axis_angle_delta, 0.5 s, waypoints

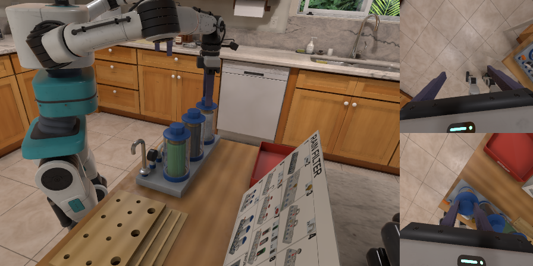R 518 -204 201, 0 0 -100, -21 -98 0, 43. L 460 252 295, 0 0 -100, 21 -98 0, 128. Base. Camera 163 -1021 536, 33 82 -47, 93 -35 5

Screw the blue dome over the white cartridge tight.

right position: 0.0 0.1 -0.1; rotation: 0.00 0.02 -1.00 55.5; gripper: 3.3
left position: 0.0 0.0 0.0
base: 0.0 0.0 0.0
